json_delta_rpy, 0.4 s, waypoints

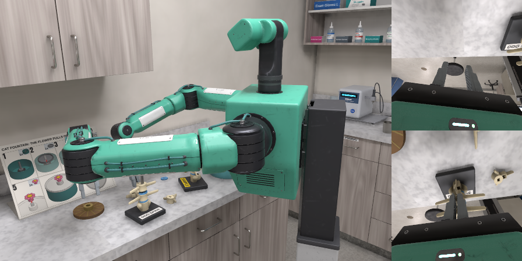R 557 20 121, -29 12 -95, -40 -92 0, 4. L 623 205 155, -34 31 -89, -67 -74 0, 38. Base. Camera -117 1036 679, 36 -89 -28, -93 -37 -3

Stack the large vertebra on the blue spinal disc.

{"right": {"position": {"x": 0.5, "y": -0.3, "z": -3.9}, "grip": 0.00}, "left": {"rotation": {"roll": 0.1, "pitch": 0.0, "yaw": 0.0}}, "base": {"forward": 0.0, "left": -0.1, "turn_left": 0.0}}
